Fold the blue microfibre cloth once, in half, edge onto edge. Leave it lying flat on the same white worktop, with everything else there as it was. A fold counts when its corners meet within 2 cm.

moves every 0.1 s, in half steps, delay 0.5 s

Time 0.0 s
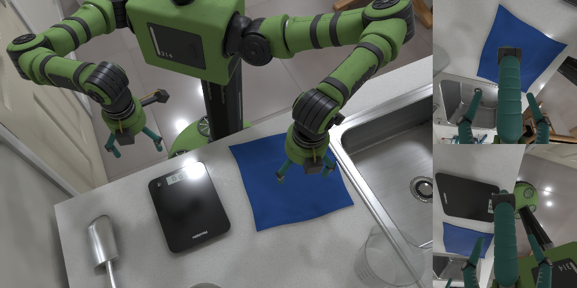C562 R439686354500600500407500538102e384648392 L534690337500600500408500538102e578636391

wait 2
R500496500
R500492500e500492500 Le502496499
R500486500e500486500 L500502500e502492499
R500482500e500480500 Le505488497
R500478500e500478500 Le505486497
R500472500e500472500 Le506484495
R500468500e500468500 Le506482495
R500466500e500464500 Le506480495
R500462500e500462500 Le506476495
R500458500e500458500 Le506474495
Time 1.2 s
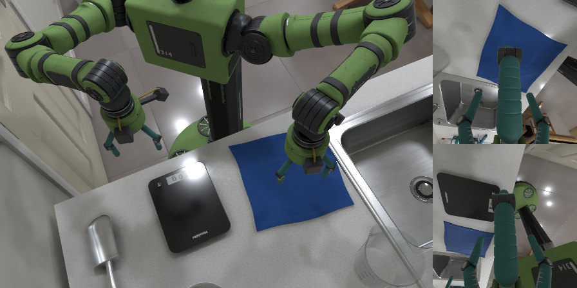C562 R439684354500600500407500538102e384646392 L534690337500600500408500538102e578635391

R500454500e500454500 Le504472493
R500452500e500452500 Le504470493
R500450500e500450500 Le504468493
R500448500e500450500 Le505468491
R500446500e500448500 Le503468490
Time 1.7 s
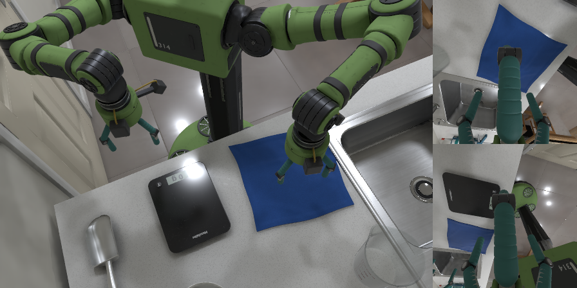C562 R439676354500600500407500538102e384639392 L534690337500600500408500538102e579631390

R500446500e502448501 Le503468490
R500446500e502448501 Le503470490
R500444500e502448501 Le503470490
R500446500e502448501 Le501470490
R500452500e500452500 Le501472490
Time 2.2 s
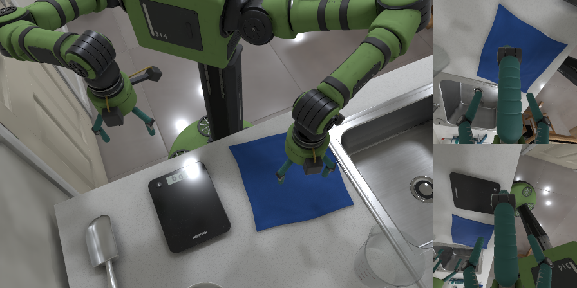C562 R439665354500600500407500538102e384628392 L534690337500600500408500538102e580624388

R500454500e500454500 Le501474490
R500456500e500454500 Le503476490
R500456500e500454500 Le501478490
R500456500e500456500 Le503480490
R500456500e500456500 Le503480490
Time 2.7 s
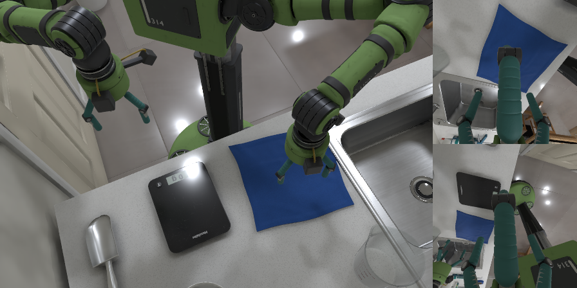C562 R439653354500600500407500538102e384616392 L534691337500600500408500538102e581617386

R500458500e498456499 Le503482490
R500462500e498456499 Le503484490
R500466500e498460499 Le502486492
R500468500e498466499 Le502490494
R500472500e500472500 L500498500e501492496
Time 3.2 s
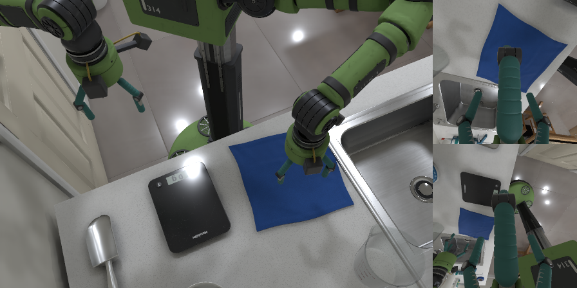C562 R439643354500600500407500538102e384606392 L534691337500600500408500538102e581612383

R500476500e500476500 Le501494496
R500482500e500482500 Le501496498
R500486500e501488498 L500498500
R500492500e501494498
R500494500e500494500
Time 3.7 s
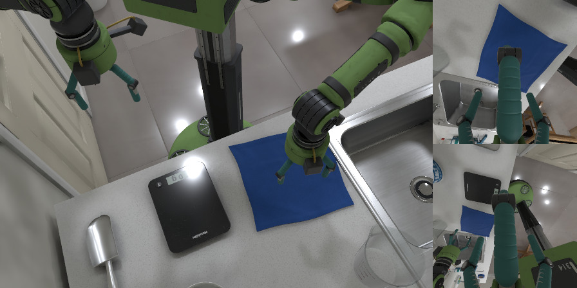C562 R439634354500600500407500538102e384597392 L534691337500600500408500538102e582609381

hold
hold
L491506489500514500488
L485512474500530500476
L477524459500540500500
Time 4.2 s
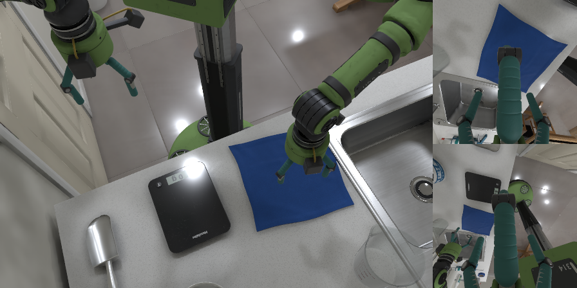C562 R439631354500600500407500538102e384593392 L534690337500600500408500538102e582608381

L471530450500542500477
L466536448500542500500
L464540447500542500486
L465542450499542498500
L466544452498542499486
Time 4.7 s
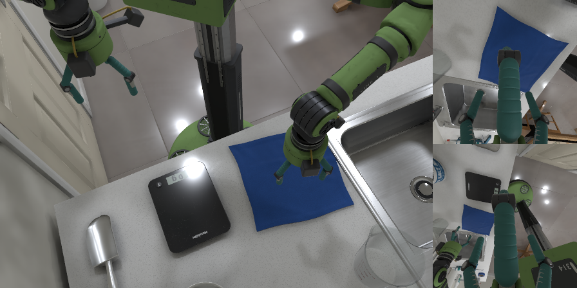C562 R439630355500600500407500538102e384593392 L533691335500600500411500545089e582615380

L470548455498542499500
L475554459498542499500
L479560464498544499500
L484562470498544499500
L487558479498542499500
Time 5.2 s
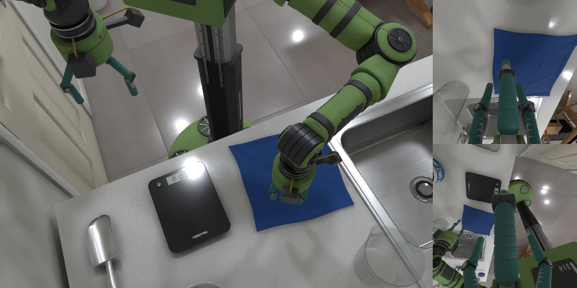C562 R440630354500600500407500538102e384593392 L526699324500600501430499571054e573642375

L493548489498540499500
L497530497500528500500
hold
hold
hold
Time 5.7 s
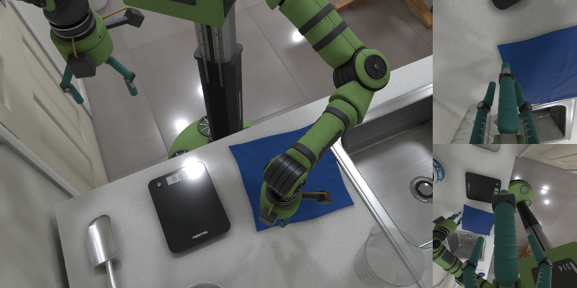C562 R439630354500600500407500538102e384593392 L520712315500600500457500590042e563651370

hold
L499524498
L495546494
L495558496
L497548495
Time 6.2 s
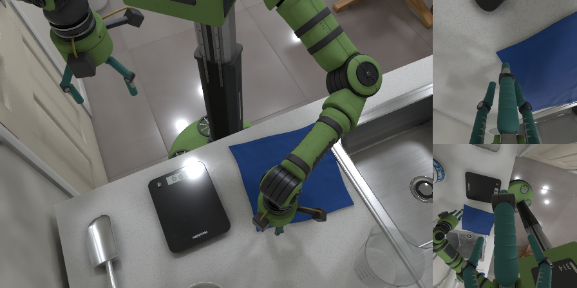C562 R440630354500600500407500538102e384593392 L519718314500600500475500597042e561653369

L500536500
L500526500
hold
L500506500
hold
hold
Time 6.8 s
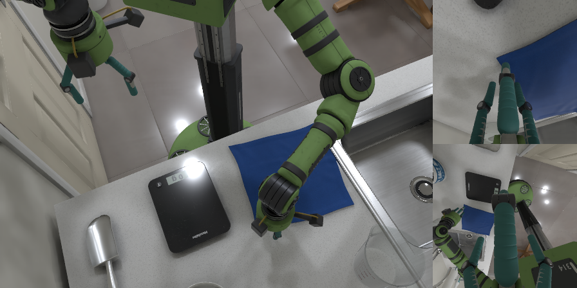C562 R439630354500600500407500538102e384593392 L519726313500600501475499597042e558657369

hold
L505502504500500500489
L508502507500498500478
L514502510
L514502510500500500486
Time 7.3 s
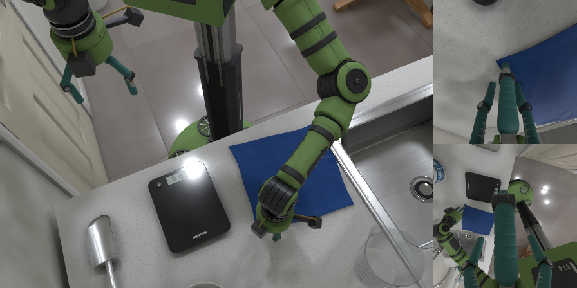C562 R439630354500600500407500538102e384593392 L519729313500600500475500597042e557658369

L514502510
L512502510
L510502507
hold
hold
L500502500500500500495
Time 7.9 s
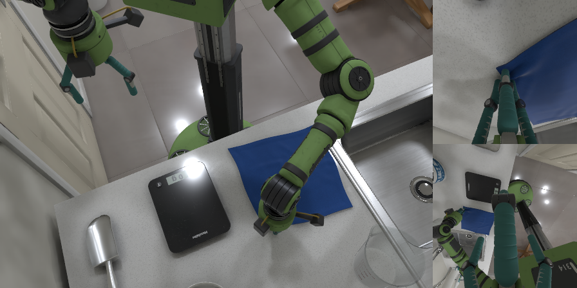C562 R439630354500600500407500538102e384593392 L520729314500600500474500597010e559657371

L500502500500500500495
hold
hold
L500500500
L499488504
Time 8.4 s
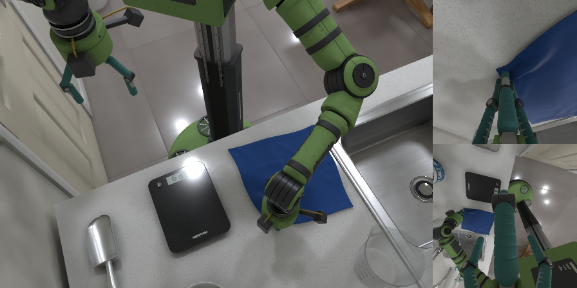C562 R439630354500600500407500538102e384593392 L522729316500600500475500597010e560657372

L497472511
L489444530
L483420549
L474412572
L470422585
L466442590
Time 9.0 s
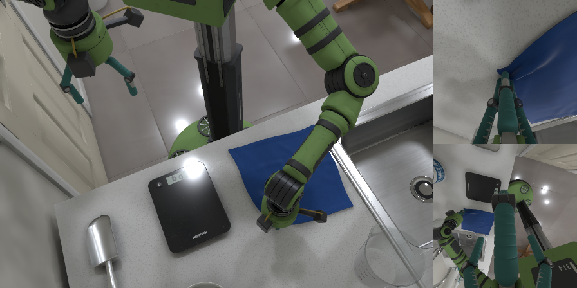C562 R439630354500600500407500538102e384593392 L522728316500600500475500597007e561656372

L467462586
L478480560
hold
hold
hold
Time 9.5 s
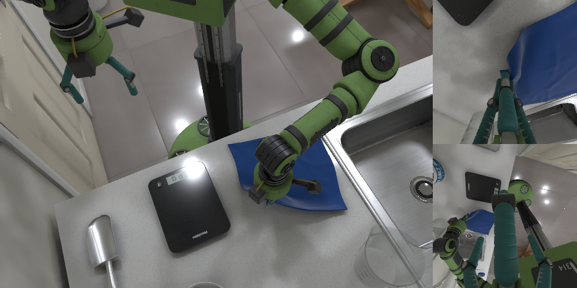C562 R439630354500600500407500538102e384593392 L517712329500600499475501597007e569649375

hold
hold
hold
hold
L487502529
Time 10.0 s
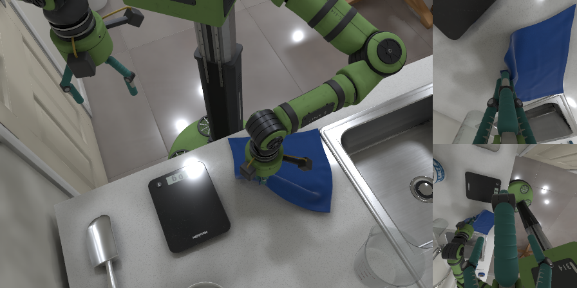C562 R439630354500600500407500538102e384593392 L513708339500600500475500597007e572646377

L476506559
L462518591
L458534604
L455556606
L461572595
L471570568
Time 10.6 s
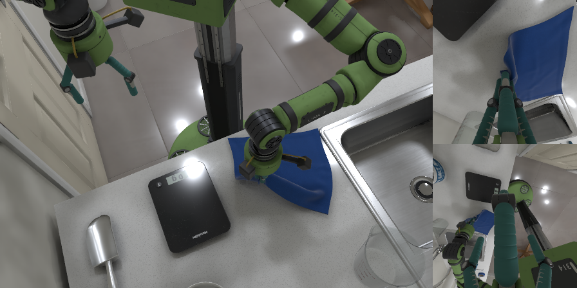C562 R440630354500600500407500538102e384593392 L512709341500600500475500597007e572647377

L480558544
L489534522
hold
L499504502
hold
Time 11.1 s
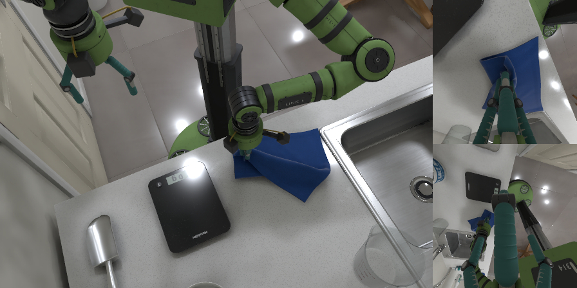C562 R439630354500600500407500538102e384593392 L503719363500600500475500597007e570654382

hold
hold
hold
L498500506
L498500512
L499500518
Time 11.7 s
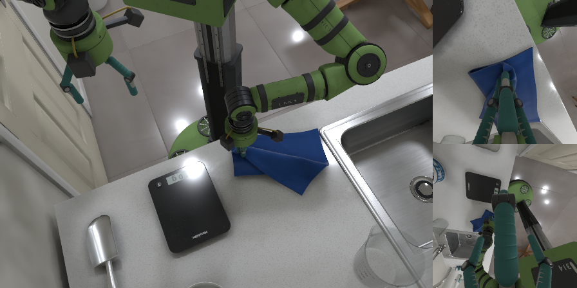C562 R439630354500600500407500538102e384593392 L502725367500600500475500597007e568659385

L499500518500500500535
L498498512
L500496506
L499494502
L500488500
L500472500
L504454495
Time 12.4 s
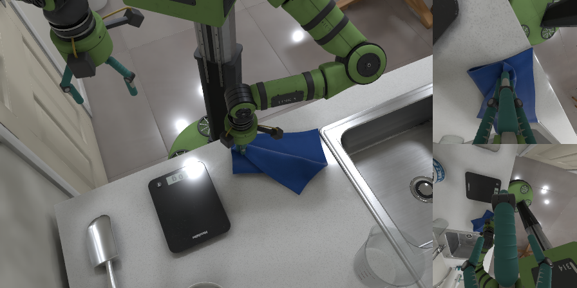C562 R439630354500600500407500538102e384593392 L501725369500600500475500597009e569659386

L525448480500502500500
L551452461500504500500
L578464442500506500500
L594472430
L602482426500506500500
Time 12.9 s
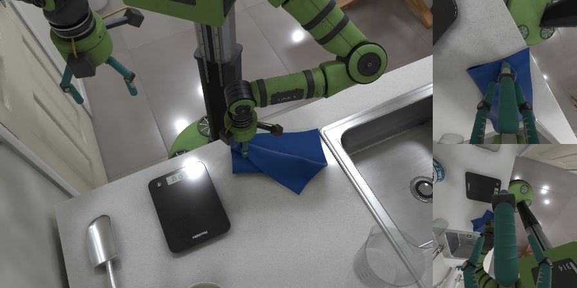C562 R439630354500600500407500538102e384593392 L501723370500600500475500597042e569659386

L603490423500506500500
L602502425500506500500
L598512425500506500500
L587520434
L570526450498504499500
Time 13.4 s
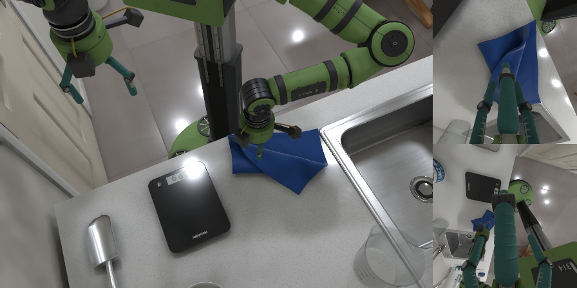C562 R439630354500600500407500538102e384593392 L513713362500600500477500597042e578641383

L543520469498504499500
hold
hold
hold
hold
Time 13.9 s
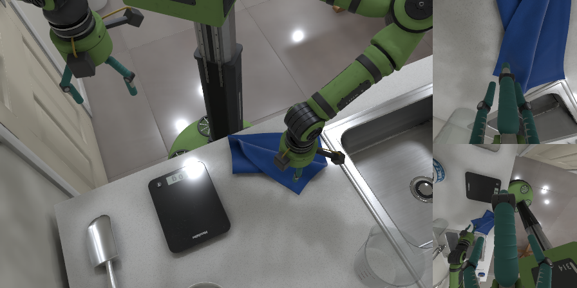C562 R439630354500600500407500538102e384593392 L535714345500600501482499598042e582621381

L491530495500504500500
L485558489500508500500
L486568490
L494554494500504500500
L499538498
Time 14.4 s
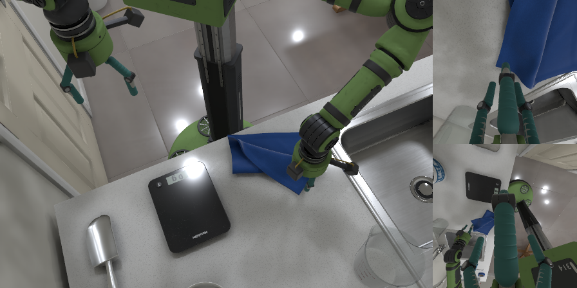C562 R439630354500600500407500538102e384593392 L540717341500600500484500599042e582621382

L499526502500500500487
L498514506
L499506510498500499478
L498502512
L500502513500500500490
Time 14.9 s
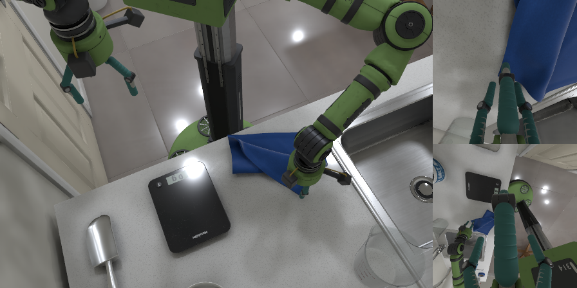C562 R440630354500600500407500538102e384593392 L538726340500600500487500599042e581634383

L500502515
L498502514
hold
hold
hold
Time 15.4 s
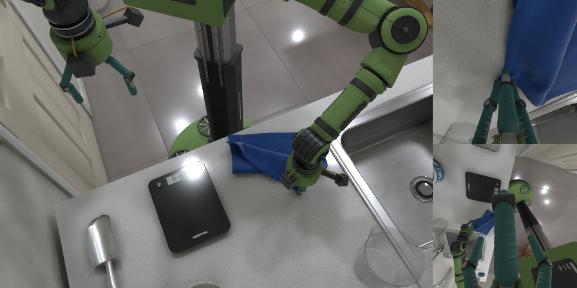C562 R439630354500600500407500538102e384593392 L538729341500600499487501599019e580636383

L502502501500500500495
L502502501500500500495
hold
hold
L500498500
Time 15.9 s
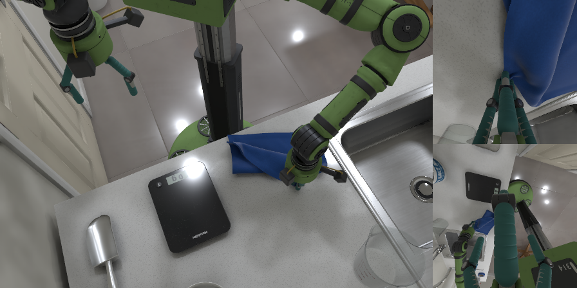C562 R439630354500600500407500538102e384593392 L538730343500600500487500599009e581635384

L500488506
L500472515
L502444534
L506426556
L515428576
L520446579
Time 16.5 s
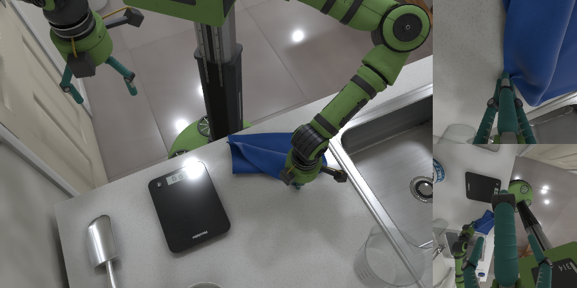C562 R439630354500600500407500538102e384593392 L538730343500600500487500599006e581635384

L516470557
L508486528
hold
hold
hold
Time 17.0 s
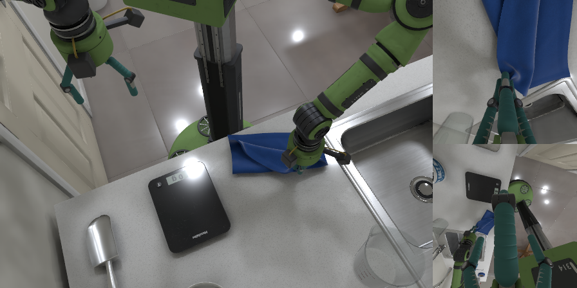C562 R440630354500600500407500538102e384593392 L539718352500600499487501599006e582614381

hold
hold
hold
hold
hold
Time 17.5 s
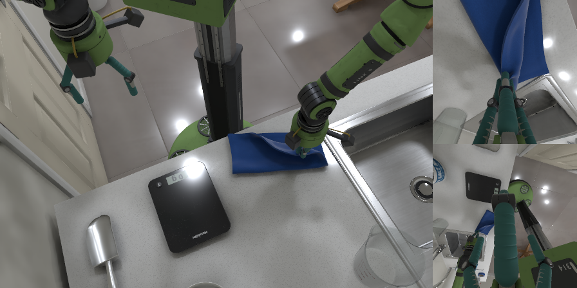C562 R440630354500600500407500538102e384593392 L541714359500600500487500599006e581603380

hold
hold
hold
hold
hold
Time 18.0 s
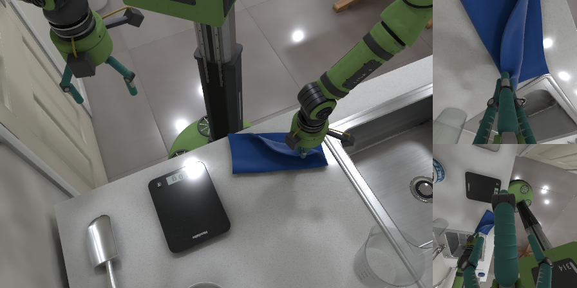C562 R439630354500600500407500538102e384593392 L541714359500600500487500599006e581603380

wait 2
L511502524
L523508549
L536528567
L540546567
L536554553
L528548532
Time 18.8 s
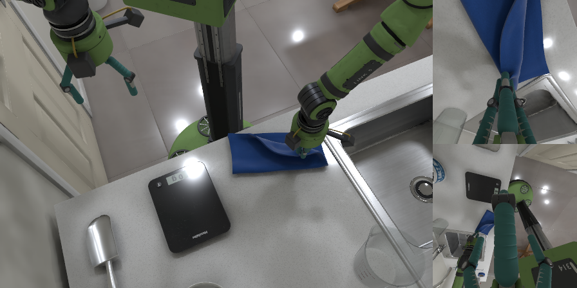C562 R439630354500600500407500538102e384593392 L541714359500600500487500599006e581603380

L514530515
L505514504
hold
hold
hold
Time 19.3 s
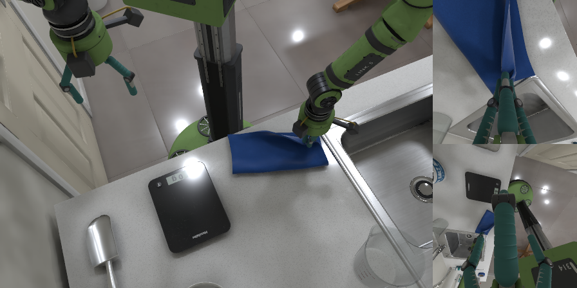C562 R439630354500600500407500538102e384593392 L548721371500600500487500599006e581603381

hold
L500498500500500500538
L500496500
L500494500
L502490499500500500526
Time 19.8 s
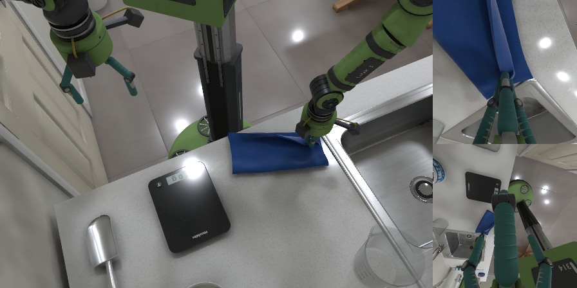C562 R439630354500600500407500538102e384593392 L550725373500600500487500599006e582606381

L512472489
L522452475500500500529
L538434459
L546428453500500500540
L541436454500500500522
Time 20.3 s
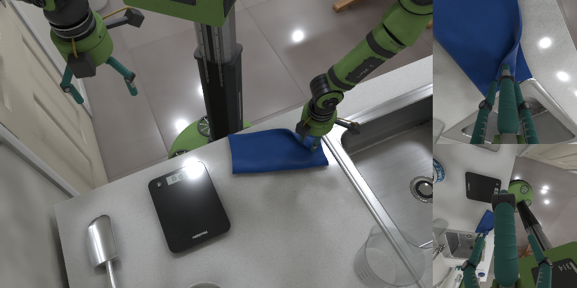C562 R439630354500600500407500538102e384593392 L550724373500600500487500599045e582605381

L532448464
L525460472
L527462475
L530460471
L530454463e340474399
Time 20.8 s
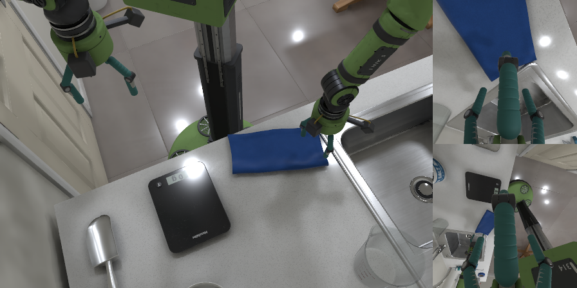C562 R440630354500600500407500538102e384593392 L556714367500600500487500599090e576591379

L524454461e380488434
L513468477
hold
hold
hold
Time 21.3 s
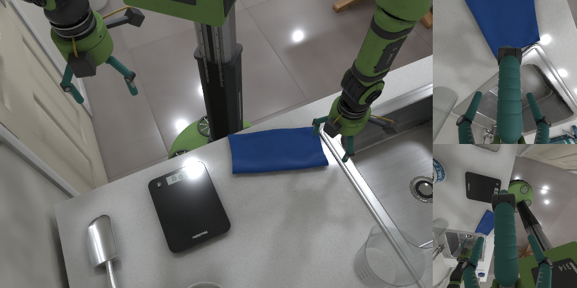C562 R440630355500600500407500538102e384593392 L563703360500600500487500599102e556577365

hold
hold
hold
hold
hold
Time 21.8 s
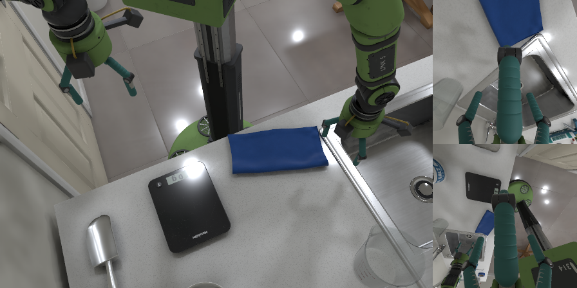C562 R439630354500600500407500538102e384593392 L566697355500600500487500599102e541575357

hold
hold
hold
hold
hold
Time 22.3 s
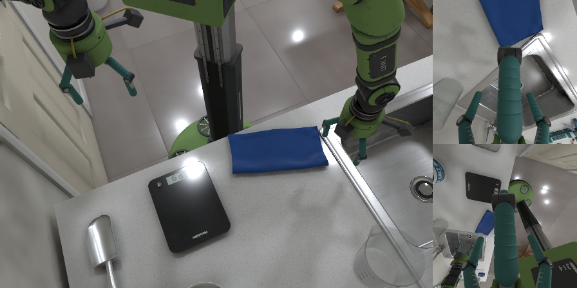C562 R439630354500600500407500538102e384593392 L566697355500600500487500599102e541575357

hold
hold
hold
hold
hold
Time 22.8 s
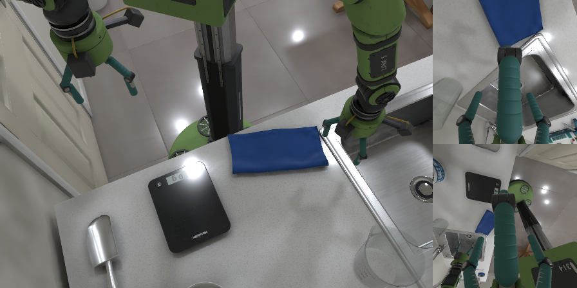C562 R439630354500600500407500538102e384593392 L566697355500600500487500599102e541575357

hold
hold
hold
hold
hold
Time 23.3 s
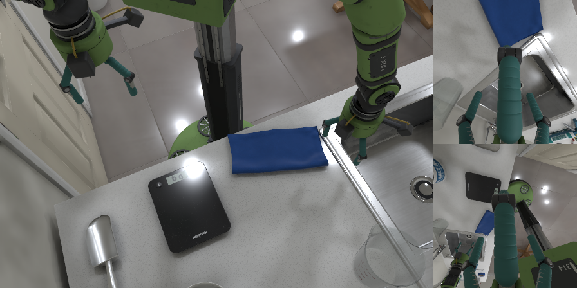C562 R439630354500600500407500538102e384593392 L566697355500600500487500599102e541575357

done
